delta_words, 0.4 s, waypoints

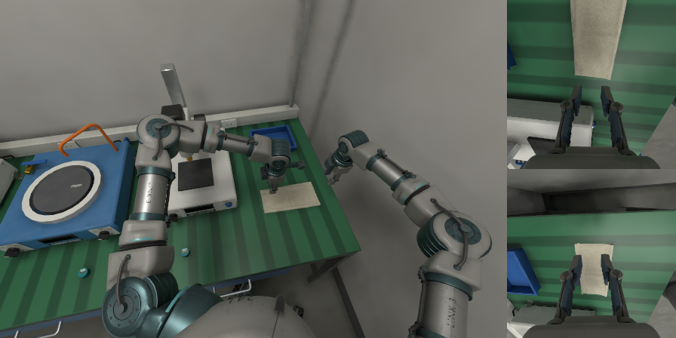R 294 699 462, -2 99 11, 19 11 -98, 32. L 67 700 423, -2 100 10, 19 10 -98, 32. Base. Camera 1640, 0 81 58, 100 0 0

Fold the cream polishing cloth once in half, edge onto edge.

done
